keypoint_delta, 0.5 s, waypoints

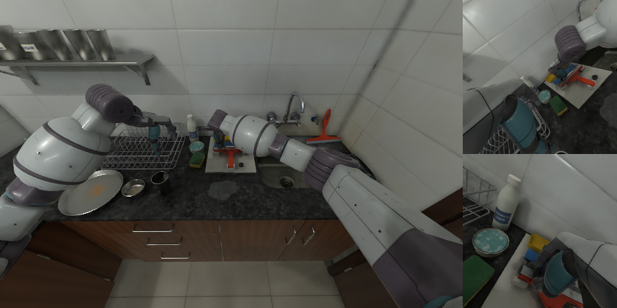R -64 568 707, 1 100 0, 7 0 100, 17, tips 22 39 153, 33 78 154, 9 76 154. L -276 401 509, 0 100 0, -26 0 -97, 87, tips 22 -5 153, 30 -111 155, 6 -112 154. Base. Head 0 42. Camera 645, 0 67 74, 100 0 0

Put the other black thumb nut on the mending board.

R502500501508500516487500484t499510498i499495499m500495498 L500500500501501505499501496t500502500i500500500m500501500 B499500500
